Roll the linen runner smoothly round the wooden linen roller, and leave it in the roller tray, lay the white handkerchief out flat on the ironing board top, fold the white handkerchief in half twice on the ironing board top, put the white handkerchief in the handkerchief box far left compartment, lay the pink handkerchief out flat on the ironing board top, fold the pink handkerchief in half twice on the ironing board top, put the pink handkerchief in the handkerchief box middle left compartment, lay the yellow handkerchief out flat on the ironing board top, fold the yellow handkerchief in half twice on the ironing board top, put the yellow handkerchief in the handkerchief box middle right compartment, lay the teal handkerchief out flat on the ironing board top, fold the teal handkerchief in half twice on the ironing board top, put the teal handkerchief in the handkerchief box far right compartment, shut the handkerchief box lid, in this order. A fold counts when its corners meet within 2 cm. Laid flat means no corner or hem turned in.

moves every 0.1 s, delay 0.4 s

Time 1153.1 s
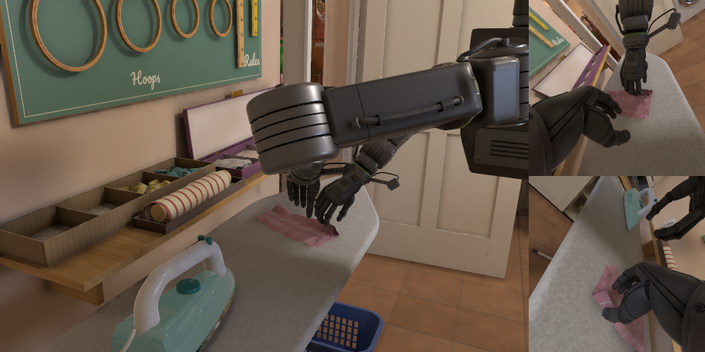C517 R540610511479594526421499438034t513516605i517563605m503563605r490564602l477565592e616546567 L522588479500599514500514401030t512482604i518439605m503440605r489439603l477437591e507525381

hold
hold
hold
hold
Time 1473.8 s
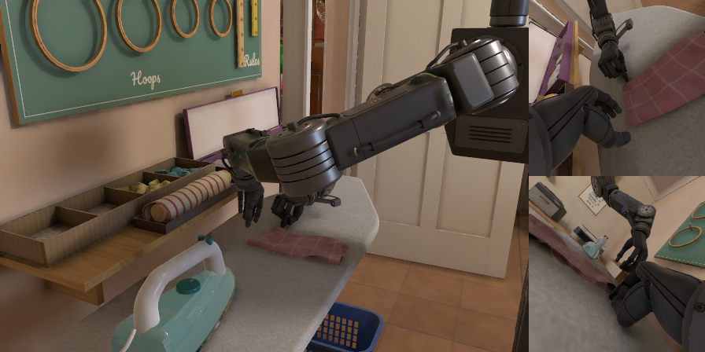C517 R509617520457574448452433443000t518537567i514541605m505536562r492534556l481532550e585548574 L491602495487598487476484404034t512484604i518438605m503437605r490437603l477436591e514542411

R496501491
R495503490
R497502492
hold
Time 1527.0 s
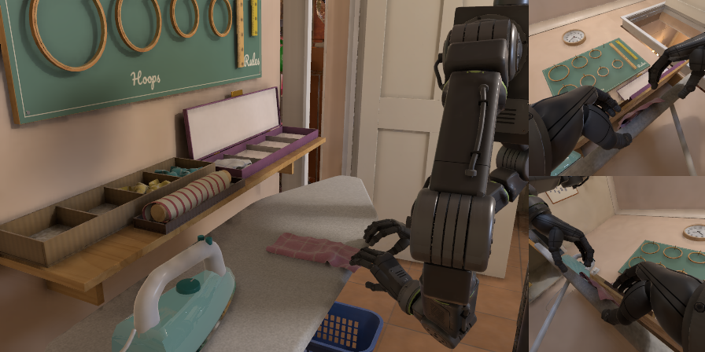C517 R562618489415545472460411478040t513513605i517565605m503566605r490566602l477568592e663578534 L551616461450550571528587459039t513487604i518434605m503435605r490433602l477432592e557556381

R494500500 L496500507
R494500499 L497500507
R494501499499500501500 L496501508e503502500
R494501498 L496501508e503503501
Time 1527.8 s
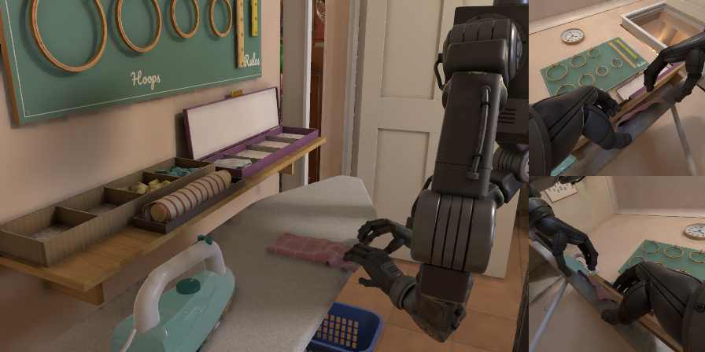C517 R558618489415545471460411479040t513513605i517565605m503566605r490566602l477568592e661579533 L548616465450550571529587459039t513487604i518434605m503435605r490433602l477432592e557557382

R494500495 L496502506
R495500494 L497502506
R495500494 L497501505
R495500494 L498501505
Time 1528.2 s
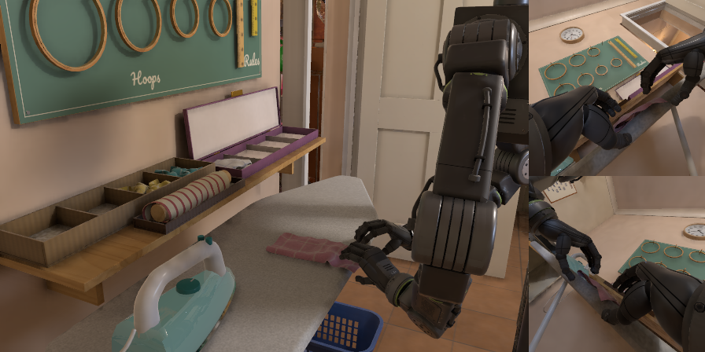C517 R556618488415544471460411479040t513513605i517565605m503566605r490566602l477568592e659580533 L546616467450550571529587459039t513487604i518434605m503435605r490433602l477432592e558558382

R495500494 L498500504
R496499493 L498501504
R496499493 L498500504
R496499494 L498500504
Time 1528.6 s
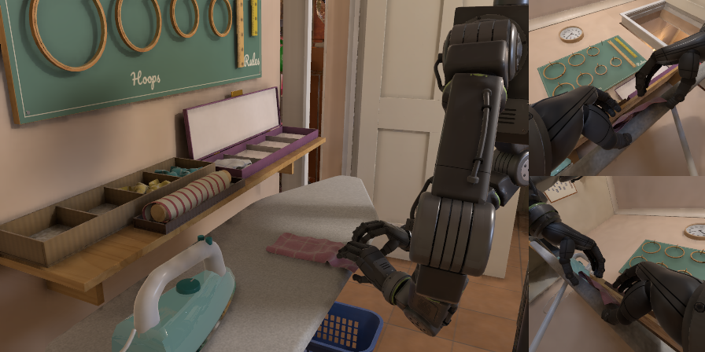C517 R554617486415544471460411479040t513513605i517565605m503566605r490566602l477568592e658580531 L545617469450550571529587459039t513487604i518434605m503435605r490433602l477432592e558559383

R496498496 L499498504
R497497498 L499497504
R498495499 L499496503
R499493500 L498496503
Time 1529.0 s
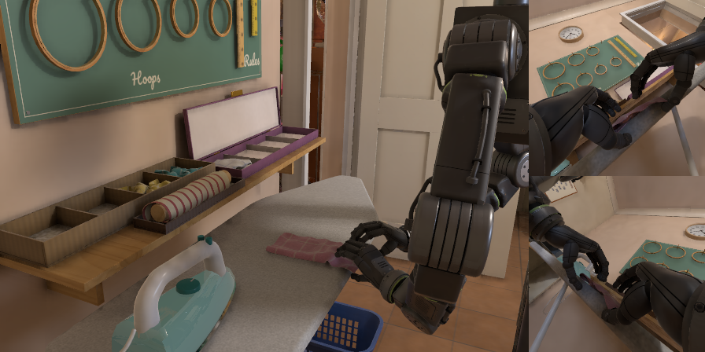C517 R553617484415544471460411479040t513513605i517565605m503566605r490566602l477568592e656581530 L545617470450550571529587459039t513487604i518434605m503435605r490433602l477432592e557559383

R499493501 L498496502
R499493501 L498495502t499496500
R498494501 L498495502t499495500
R498494500 L498495502t499493500
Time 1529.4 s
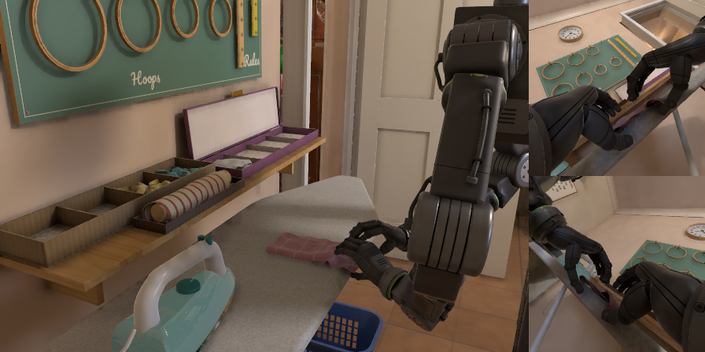C517 R552616483415544471460411479040t513513605i517565605m503566605r490566602l477568592e656581529 L544615471450550571530586459043t513490604i518434605m503435605r490433602l477432592e557559383

R497494500 L498496502
R497494501 L497496502t498491500
R496495502t498502500 L496497503t498490500
R495495503 L496497503t497489499
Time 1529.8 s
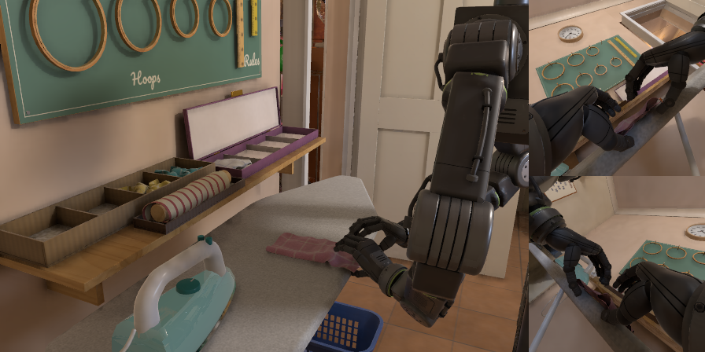C517 R552613483415544471460411479041t514512605i517565605m503566605r490566602l477568592e657581529 L544614471450550571530586459045t514492605i518434605m503435605r490433602l477432592e557558383

R500502501t497504499 L500502501500500500500t497487499
Rt496505499 L500503500t497486499
Rt495506499 Lt496486498
L499502501500500501500t496486498
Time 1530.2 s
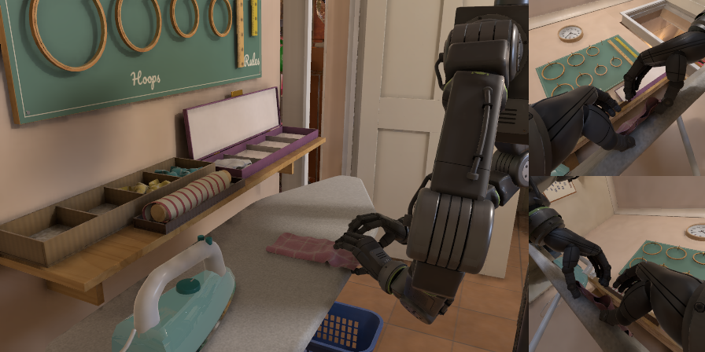C517 R551611483415545471460411479043t515510605i517565605m503566605r490566602l477568592e657581530 L544612471451551571530586459046t514493605i518434605m503435605r490433602l477432592e556557382

Lt496487498
Rt495504500
R499501501 Lt496488498
R499500501
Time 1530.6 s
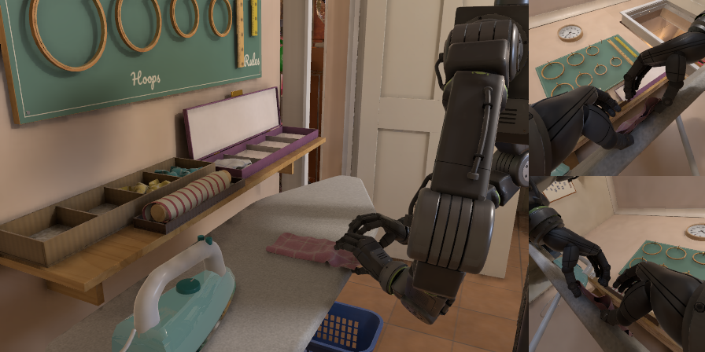C517 R551612483415545471460411479041t514512604i517565605m503566605r490566602l477568592e657580530 L544613471451551571530586459042t514489605i518434605m503435605r490433602l477432592e556557382

R500498500501501500500 L498500501501499502500t496488498
R501497500 L498499500501499503500
R500497500t496504499 L498496500
R499497500t499502499 L498494500t495489498
R498498501t502498500 L496492500
R498499501t503497501 L496493500
R497500502 L495495501t495490498
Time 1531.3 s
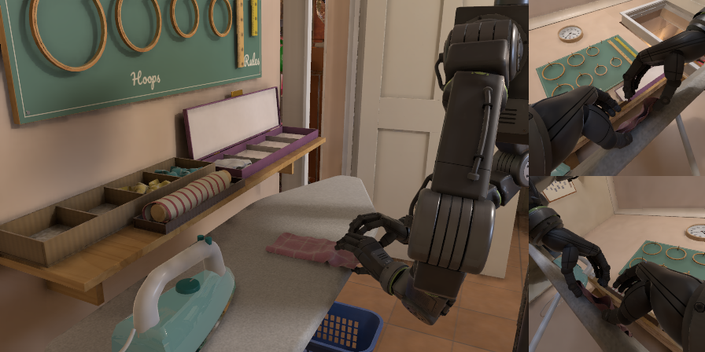C517 R552611483415545472460411479039t511514605i517565605m503566605r490566602l477568592e658580529 L545613471450550570529586459039t514486604i518434605m503435605r490433602l477432592e557557382

R497501502 L497497501t501504501
R496501503 L498499501t503509502
R496501503 L498500501t504509502
R495501504 L497500502
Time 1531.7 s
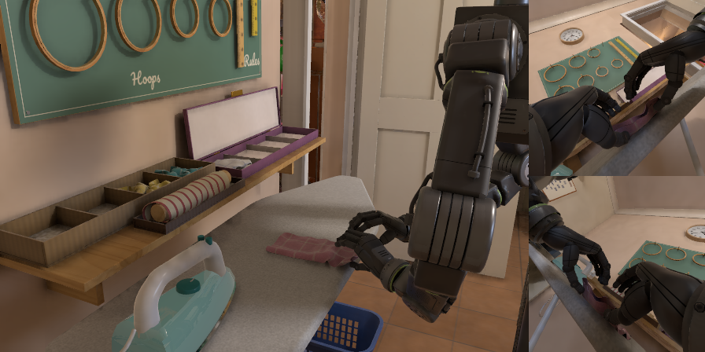C517 R551610483415545472460411479039t511514604i517565605m503566605r490566602l477568592e658580529 L544611471449549570528587460032t510479603i518434605m503435605r490433602l477432592e556556381

R495501504 L497500503t501503500
hold
L499501501
hold
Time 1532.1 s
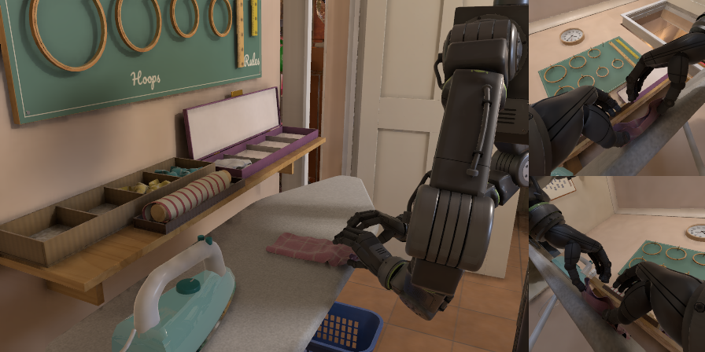C517 R550610484415545472460411479040t512513605i517565605m503566605r490566602l477568592e657580530 L543610471449549571528587460037t511484604i518434605m503435605r490433602l477432592e556556381

hold
hold
L500502501498499498500t500499500i500501500m500501500r500501500l500501500
L499504501495497495500t500497500r500506500l500506500
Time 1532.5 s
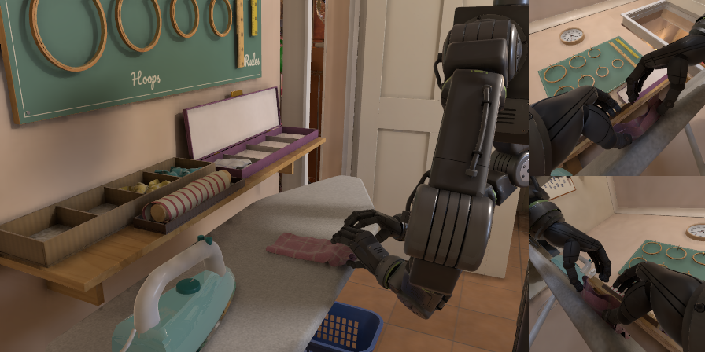C517 R549610485415545472460411479040t512513605i517565605m503566605r490566602l477568592e656581530 L542610471449549571528587460040t512487605i518434605m503435605r490433602l477432592e555556381

L499505502493496493500t501490499i500505500m500502500
L500506502491495493500t500495500m500504500l500503500
L501506502491495493500t500496500i500505500m500505500r500505500l500504500
L501505501491495492500t500497500i500505500m500507500r500506500l500505500
L501505500491496493500i500505500m500505500r500506500
L501504500492496493500t500494500i500507500m500506500r500506500l500505500
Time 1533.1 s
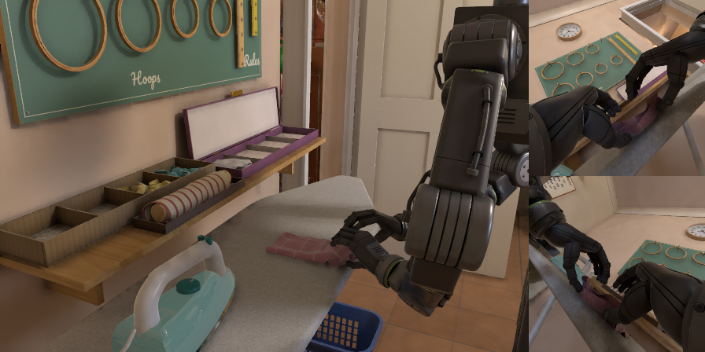C517 R549610485415545472460411479040t512513605i517565605m503566605r490566602l477568592e656581530 L542610471449553568532585457036t513484604i518436605m503436605r490438602l477437592e555555381

L502504499492496493500t500496500m500505500r500506500l500505500
L502505499493497494500t500497500i500505500m500505500l500505500
L502504499495498495500t500497500i500504500m500505500l500504500
Lt500496500
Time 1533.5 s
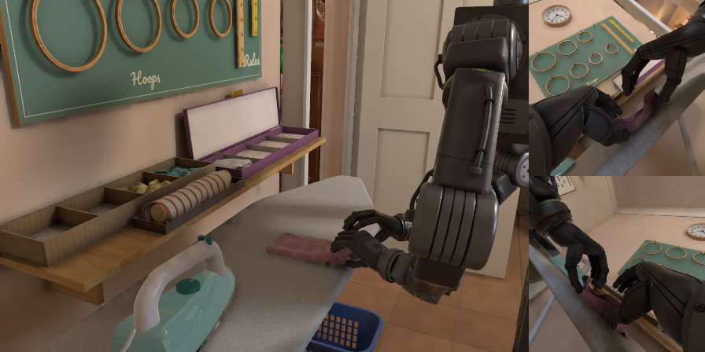C517 R549610485415545472460411479040t512513605i517565605m503566605r490566602l477568592e656581530 L542612472451563559541577451024t513479604i518443605m503443605r490444602l477442592e556555380

hold
Lt500496499i500503499r500505500l500506500
Lt500499500i500501500r500500499l500501500
Lt500495498i500503499m500501499r500504500l500504500
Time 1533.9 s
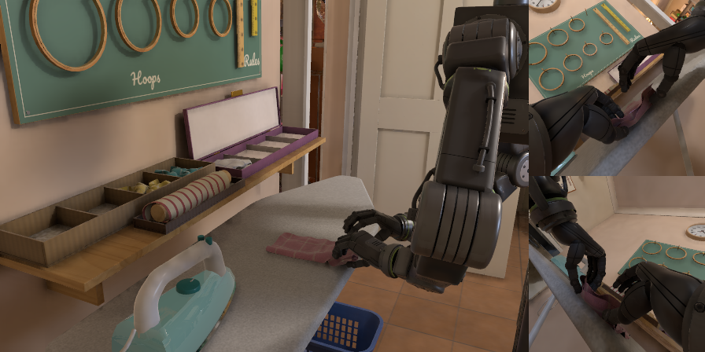C517 R549610485415545472460411479040t512513605i517565605m503566605r490566602l477568592e656581530 L542614471453571553548570447013t513475604i518449605m503449605r490450602l477447592e556554379

Lt501490497i499505498m500503499r500503500l500503500
Lt501483493i499509496m500505498r500504500
L501501500t501485494i499508497
L502501500l500501500
